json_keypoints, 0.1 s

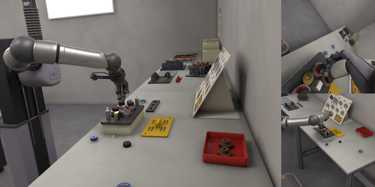R 493 -81 103, 1 1 -100, -6 100 1, 12, tips 13 26 105, 20 51 105, 6 49 105, -8 34 55. Base. Camera 855 -994 380, -28 93 -25, 96 27 -8
{"arm": {"points": [492.2, -81.8, 222.5, 493.9, -96.7, 102.4, 492.1, -64.9, 102.7], "thumb": [12.6, 25.7, 104.6], "index": [19.8, 50.9, 105.5], "middle": [5.6, 49.4, 105.4], "ring": [-8.2, 33.6, 55.2]}, "base": [0.0, 0.0, 0.000]}

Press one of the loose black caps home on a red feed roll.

{"arm": {"points": [490.8, -83.3, 212.7, 491.6, -92.8, 92.7, 490.5, -72.8, 92.8], "thumb": [12.6, 29.9, 104.6], "index": [19.8, 47.9, 105.4], "middle": [5.6, 47.2, 105.8], "ring": [-8.2, 33.7, 54.5]}, "base": [0.0, -0.1, 0.000]}
